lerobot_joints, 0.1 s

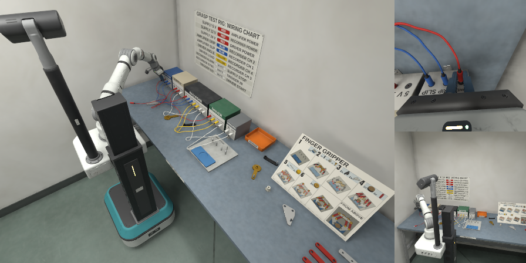R joints 48 62 59 -19 45 53, 535 -602 58, 0 -34 -94, 100 1 0, 13. Torso joints 519. Base. Camera -1016 149 1015, 59 -43 -68, -58 -81 1
{"j1.pos": 47.9, "j2.pos": 61.7, "j3.pos": 59.2, "j4.pos": -18.6, "j5.pos": 45.3, "j6.pos": 52.8, "grip.pos": 11, "t1.pos": 519.0, "forward.pos": 0.0, "left.pos": 0.0, "turn_left.pos": 0.0}

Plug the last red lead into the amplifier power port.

{"j1.pos": 48.3, "j2.pos": 62.8, "j3.pos": 57.0, "j4.pos": -18.1, "j5.pos": 46.2, "j6.pos": 51.9, "grip.pos": 0, "t1.pos": 519.1, "forward.pos": 0.0, "left.pos": 0.0, "turn_left.pos": 0.0}
